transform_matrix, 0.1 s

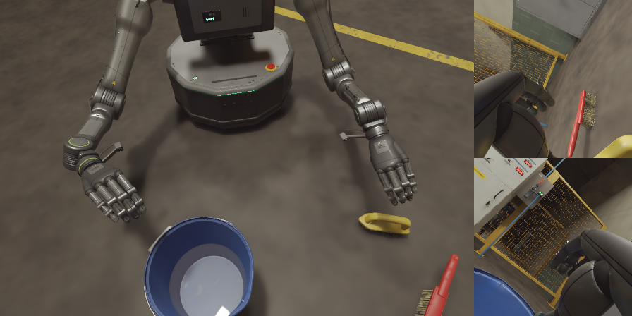R 826 -306 378, 67 46 -58, 40 43 81, 73, tips 18 10 148, 25 100 149, 5 101 149, -15 102 145, -33 104 130. L 788 416 212, 53 36 -77, -84 32 -43, 94, tips 18 0 148, 25 -112 149, 5 -112 149, -15 -113 145, -33 -113 127. Camera 1176 -54 999, -60 2 -80, 12 99 -7
right matrix: -0.622 0.400 0.673 0.826 0.776 0.427 0.464 -0.306 -0.102 0.811 -0.576 0.378; gripper: 0.073; thumb: 0.018 0.010 0.148; index: 0.025 0.100 0.149; middle: 0.005 0.101 0.149; ring: -0.015 0.102 0.145; little: -0.033 0.104 0.130
left matrix: -0.090 -0.842 0.532 0.788 -0.876 0.321 0.360 0.416 -0.474 -0.433 -0.766 0.212; gripper: 0.094; thumb: 0.018 0.000 0.148; index: 0.025 -0.112 0.149; middle: 0.005 -0.112 0.149; ring: -0.015 -0.113 0.145; little: -0.033 -0.113 0.127

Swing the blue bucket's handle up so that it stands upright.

right matrix: -0.622 0.400 0.673 0.826 0.776 0.427 0.464 -0.306 -0.102 0.811 -0.576 0.350
left matrix: -0.091 -0.842 0.532 0.788 -0.876 0.322 0.360 0.416 -0.474 -0.433 -0.766 0.184; index: 0.025 -0.111 0.149
